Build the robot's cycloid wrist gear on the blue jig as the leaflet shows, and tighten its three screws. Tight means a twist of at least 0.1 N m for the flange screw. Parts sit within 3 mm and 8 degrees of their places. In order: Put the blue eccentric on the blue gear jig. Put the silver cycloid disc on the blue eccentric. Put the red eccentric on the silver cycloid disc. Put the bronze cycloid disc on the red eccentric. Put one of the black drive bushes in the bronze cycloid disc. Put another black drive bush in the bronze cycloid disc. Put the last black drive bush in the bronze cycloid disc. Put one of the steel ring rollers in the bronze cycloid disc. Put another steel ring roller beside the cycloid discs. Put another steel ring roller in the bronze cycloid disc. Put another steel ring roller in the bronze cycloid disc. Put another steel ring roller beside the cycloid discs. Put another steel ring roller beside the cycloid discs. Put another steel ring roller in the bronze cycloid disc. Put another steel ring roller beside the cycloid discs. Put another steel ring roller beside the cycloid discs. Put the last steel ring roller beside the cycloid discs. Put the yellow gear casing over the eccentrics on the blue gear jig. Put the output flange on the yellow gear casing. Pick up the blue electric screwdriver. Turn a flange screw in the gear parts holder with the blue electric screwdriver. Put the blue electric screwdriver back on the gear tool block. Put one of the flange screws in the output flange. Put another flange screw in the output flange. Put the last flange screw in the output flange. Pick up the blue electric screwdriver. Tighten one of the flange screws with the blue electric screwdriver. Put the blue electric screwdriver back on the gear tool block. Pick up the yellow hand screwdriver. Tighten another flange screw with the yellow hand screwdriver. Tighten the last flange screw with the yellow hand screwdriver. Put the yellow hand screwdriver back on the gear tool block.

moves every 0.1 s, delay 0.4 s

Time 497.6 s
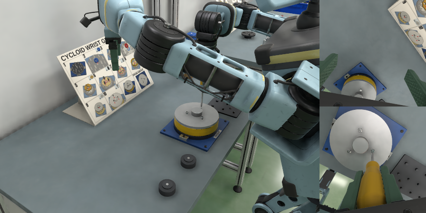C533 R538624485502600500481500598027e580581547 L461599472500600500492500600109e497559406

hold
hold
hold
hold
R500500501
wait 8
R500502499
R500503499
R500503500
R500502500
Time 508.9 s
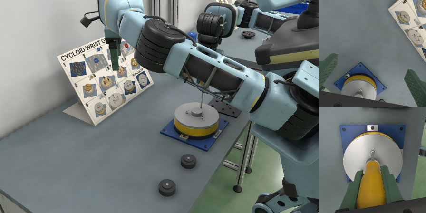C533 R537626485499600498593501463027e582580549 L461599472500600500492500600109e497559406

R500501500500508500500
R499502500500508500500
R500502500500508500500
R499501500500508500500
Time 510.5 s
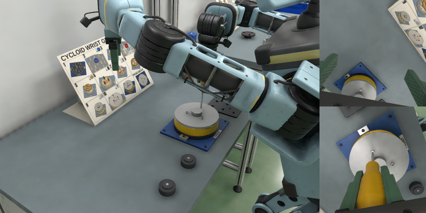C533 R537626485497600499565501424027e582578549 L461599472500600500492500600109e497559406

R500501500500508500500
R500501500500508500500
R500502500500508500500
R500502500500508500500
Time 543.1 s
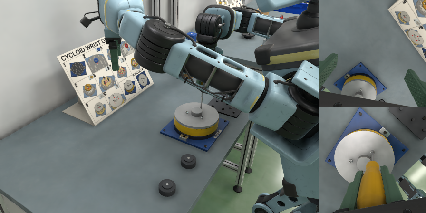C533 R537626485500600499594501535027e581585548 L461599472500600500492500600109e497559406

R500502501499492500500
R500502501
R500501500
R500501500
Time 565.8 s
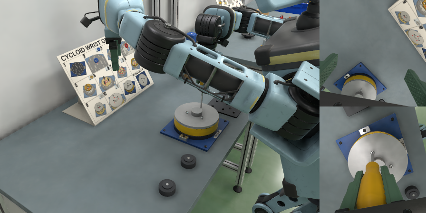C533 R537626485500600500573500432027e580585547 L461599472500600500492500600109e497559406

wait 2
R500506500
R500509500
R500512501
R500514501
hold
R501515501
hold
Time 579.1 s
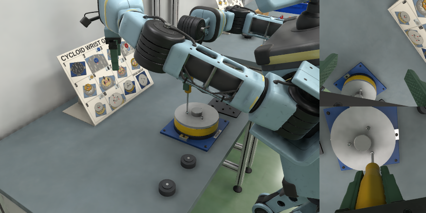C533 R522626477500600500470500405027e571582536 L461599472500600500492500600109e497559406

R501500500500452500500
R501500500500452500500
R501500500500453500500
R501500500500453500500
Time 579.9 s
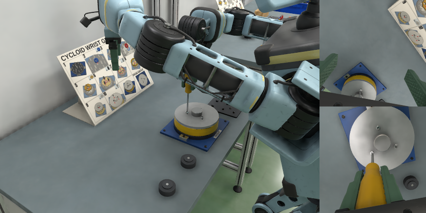C533 R523626477500600500591500457027e571584536 L461599472500600500492500600109e497559406

R500500500500452500500
R499500500500452499500
R499500501500452499500
R501500501500452500500e502489502
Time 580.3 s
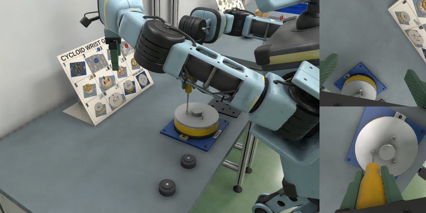C533 R523626477500600500596500528027e571585536 L461599472500600500492500600109e497559406

R500500501500452500500
R500499500500454500500
R501500499500462500500
R500500500500472500500
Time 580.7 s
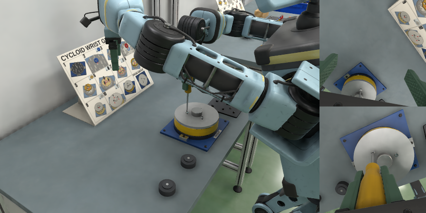C533 R523626477500600500554500584027e571584536 L461599472500600500492500600109e497559406

R500502500500480500500
R500503500500486500500
R500502500500493500500
hold
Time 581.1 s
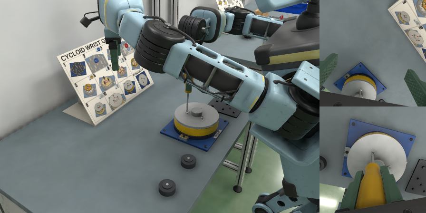C533 R523626477500600500500500600027e571583536 L461599472500600500492500600109e497559406

hold
hold
R500503500
R500504500
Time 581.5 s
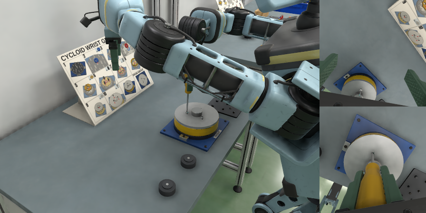C533 R523627477500600500487500599027e571584536 L461599472500600500492500600109e497559406

R500505500
hold
R500506499500504500500
R500506499500509500500
R500506500499516500500
R500506500499523500500
R500506500499530500500
R499506499500536500500
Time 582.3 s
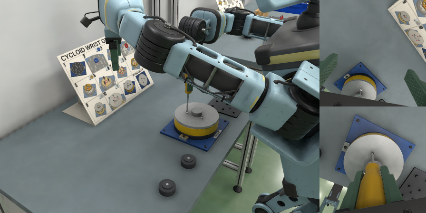C533 R523627477500600501493499600027e571584536 L461599472500600500492500600109e497559406

R499506499500540500500
R500506500499540500500
R499506500499540500500
R500506500499540500500
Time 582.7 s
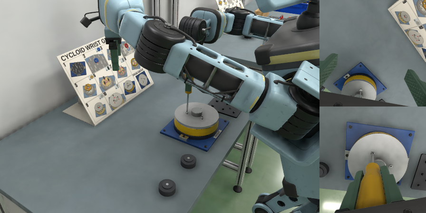C533 R523627477500600501534499594027e571583536 L461599472500600500492500600109e497559406

R499506499500540500500
R499506499500540500500
R499506499500540500500
R499505500499540500500
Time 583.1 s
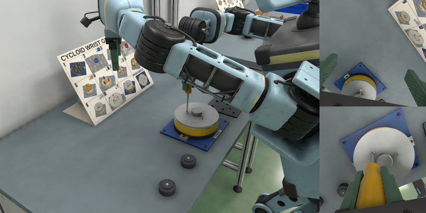C533 R523627477500600500581500559027e571583536 L461599472500600500492500600109e497559406

R499505500499540500500
R501506500499540501500
R501506500499540501500
R500506500499540500500
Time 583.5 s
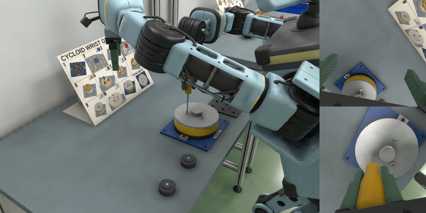C533 R523627477500600501600500504027e571583536 L461599472500600500492500600109e497559406

R499505500499540499500
R499506500499540499500
R500506499500541500500
R500506499500541500500
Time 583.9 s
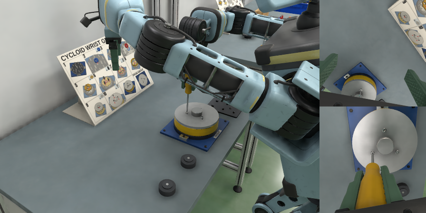C533 R523627477499600501586501448027e571582536 L461599472500600500492500600109e497559406

R500506500499540500500
R500506500499540500500
R500506500499540500500
R500506500499540500500
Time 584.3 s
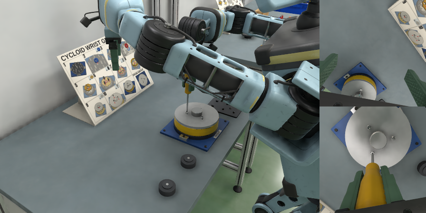C533 R523627477499600501542501409027e571582536 L461599472500600500492500600109e497559406

R500506500499540500500
R500506500499540500500
R500506500499540500500
R500506500499540500500
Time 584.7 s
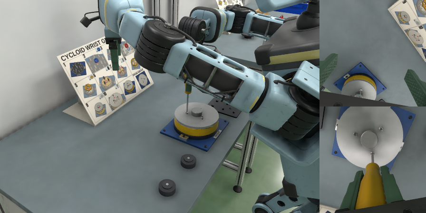C533 R523627477499600501484501401027e571581536 L461599472500600500492500600109e497559406

R499506500499540499500
R499506500499540499500
R500506500499540500500
R501506498500539501500
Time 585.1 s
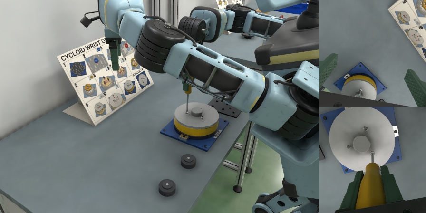C533 R523627477499600501432500426027e572580536 L461599472500600500492500600109e497559406

R500506499500534500500
R500506499499527500500
R500506499499516500500
hold
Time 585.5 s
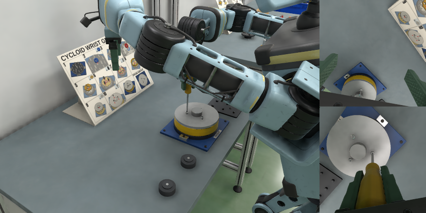C533 R523627478500600501403500476027e572580536 L461599472500600500492500600109e497559406

hold
R500503499
R500500499499499500500
R500497499499495500500
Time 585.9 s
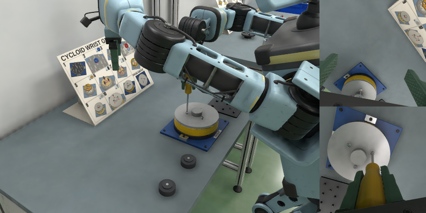C533 R523627477500600501400500501027e571579536 L461599472500600500492500600109e497559406

R500496500499490500500
R500497501499484500500
R500499501499478500500
R499500500500467500500
R499500500500457500500
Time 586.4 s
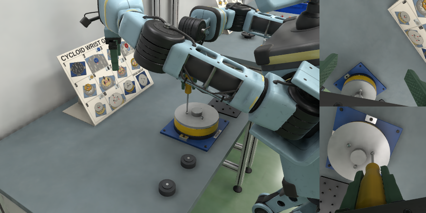C533 R523626477500600501400500495027e572579536 L461599472500600500492500600109e497559406

R499500499500453500500
R500500500500453500500
R500500499501452500500
R500500500500452500500
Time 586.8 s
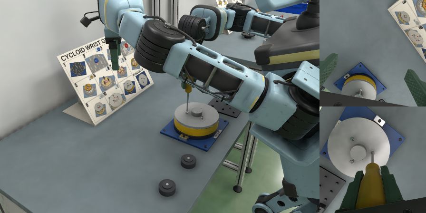C533 R523626477500600500411500455027e572580536 L461599472500600500492500600109e497559406

R500500499500452500500
R500500499500452500500
R500500499500452500500
R501500500500452500500
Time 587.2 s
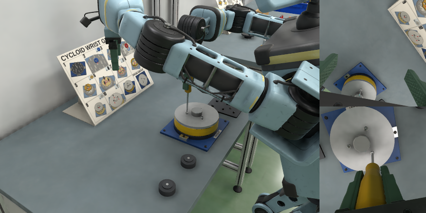C533 R523626477500600500462500408027e571581536 L461599472500600500492500600109e497559406

R501500500500452500500
R501500500500452500500
R500500500500452500500
R500500500500452500500
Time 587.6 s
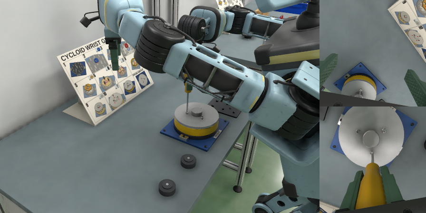C533 R523626477500600500532500405027e571582536 L461599472500600500492500600109e497559406

R501500500500453500500
R501500500500452500500
R500500500500452500500
R500500500500452500500
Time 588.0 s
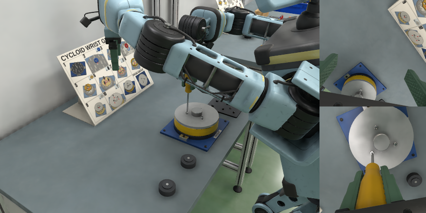C533 R523626477500600500587500450027e571583536 L461599472500600500492500600109e497559406

R500500500500452500500
R500500501500452500500
R500500500501452500500
R501500500501452500500
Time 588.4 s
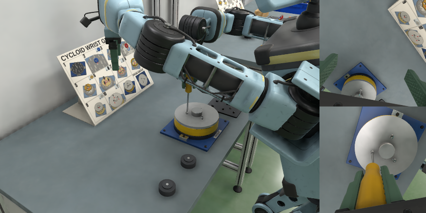C533 R523626477500600500598500519027e571584536 L461599472500600500492500600109e497559406

R500500500500452499500e501489501
R499500500500454499500
R499499500500463500500
R500500500500472500500
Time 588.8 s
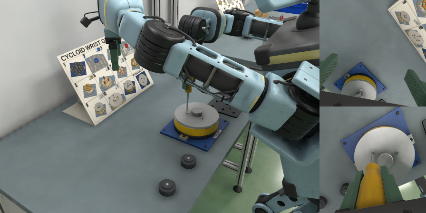C533 R523626477499600500561500579027e571585536 L461599472500600500492500600109e497559406

R501502501500480500500
R501503500500487500500
R500502500500493500500
hold
